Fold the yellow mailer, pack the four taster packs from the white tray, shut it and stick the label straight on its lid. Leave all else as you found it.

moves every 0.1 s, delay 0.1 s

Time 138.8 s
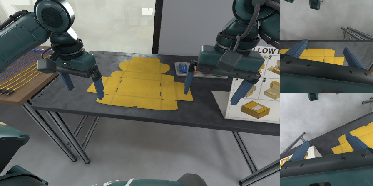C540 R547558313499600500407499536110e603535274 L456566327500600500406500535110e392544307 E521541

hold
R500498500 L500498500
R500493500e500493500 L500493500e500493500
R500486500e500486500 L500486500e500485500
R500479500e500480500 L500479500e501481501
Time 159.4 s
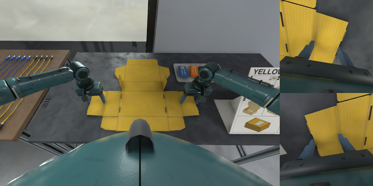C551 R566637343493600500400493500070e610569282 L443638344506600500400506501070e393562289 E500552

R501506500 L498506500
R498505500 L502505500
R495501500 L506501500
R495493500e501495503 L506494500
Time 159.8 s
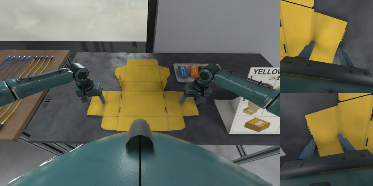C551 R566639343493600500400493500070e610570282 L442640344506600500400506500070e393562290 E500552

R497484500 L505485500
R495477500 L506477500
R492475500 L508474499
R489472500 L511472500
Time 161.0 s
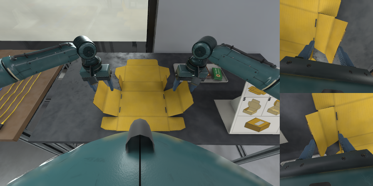C551 R546609343494600500400494500070e603561293 L462610344506600500400506500070e401552299 E500552

R467490500e480497516 L533490499
R501501500 L499501500
R535511500 L465511501
R553521500 L448522500e466503476
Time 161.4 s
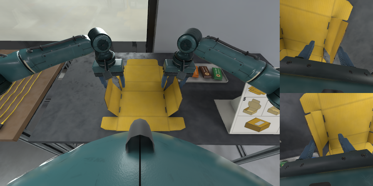C551 R540606343494600500400494500070e603561294 L468607344507600500400507500070e401552299 E500552

R548524497 L452525497
R535513481 L464514481
R520498463 L480499463
R504495452 L496495453
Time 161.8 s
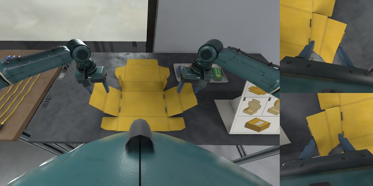C551 R557613338493600500400493500069e615561281 L451614338507600500400507501070e388553288 E500552

R492502451 L507502451
R484514456 L515514456
R481523462 L519523463e502510498
R479534474 L521534475
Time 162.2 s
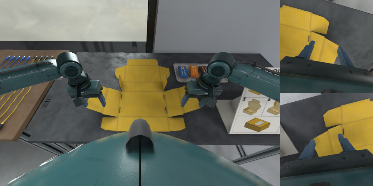C551 R554615319493600501400493500069e619563275 L454616320507600500400507501070e385555284 E500552

R481539487e490517503 L519539487
R488529496 L511529496
L504511500
hold
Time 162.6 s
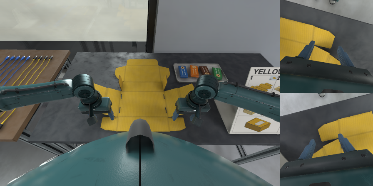C551 R548628314493600500400493500069e616567275 L460629314507600500400507501070e389561285 E500552

hold
R500500500 L500500500
hold
R500510500 L500510499
R499527500 L501527498
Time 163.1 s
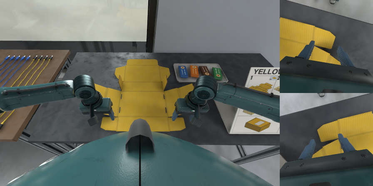C551 R548628314493600500400493500069e616568275 L460629314507600500400507501070e389561285 E500552

R498533499 L503533498
R497524499 L503524499
R495511500 L506510500
R491503500 L509504500
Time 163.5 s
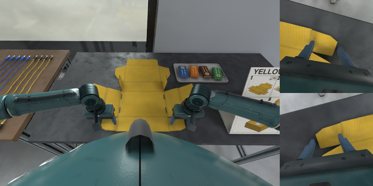C551 R547639314493600500400493500070e613572275 L461639314507600500400507501070e391566286 E500552

R490501500 L511503499
L510503499
L506503499500500498500
R497501500
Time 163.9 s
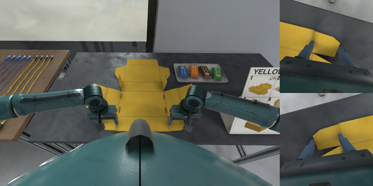C551 R545639314495600500400495500070e612573276 L463639314504600500400504500071e393567287 E500552

hold
R497499500 L506500499
R497495500 L506495499
R496491500 L506491499
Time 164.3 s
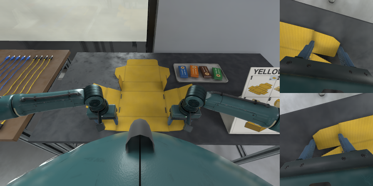C551 R545638314495600500400495501070e612573276 L463639314505600500400505500070e393567287 E500552

R495488500 L506489500
R495493500 L505494500
R497502500 L503502500
R500507500 L500506500
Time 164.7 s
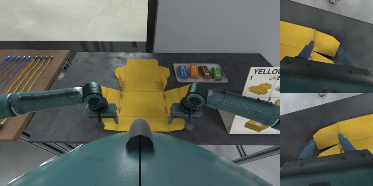C551 R545636314495600500400495501070e613572276 L463637314505600500400505500070e392566287 E500552

R502504500 L498503500e496497498
R503502500 L497502500
R503505500 L497504500
R500506500 L501506500
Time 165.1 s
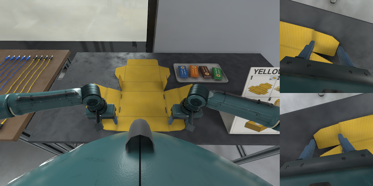C551 R546638314493600500400493500069e613572275 L462639314507600500400507501070e392566286 E500552

R495503500 L505503500
R493498500 L507499500
R494492500 L507493500
R494486500 L507486500
